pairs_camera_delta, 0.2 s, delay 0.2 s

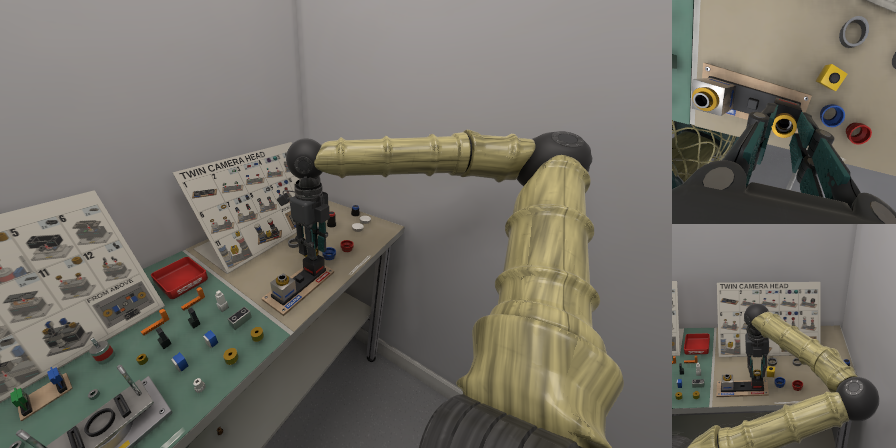R -61 59 672, 1 86 51, 61 -41 68, 29. Base. Head -41 31. Camera 491, 0 -86 -51

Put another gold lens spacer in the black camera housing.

position x=+1 y=+8 z=+4 grip=-6 | base forward=+0 left=+0 turn_left=+0.0 | head pan=+0.1 tilt=+0.0
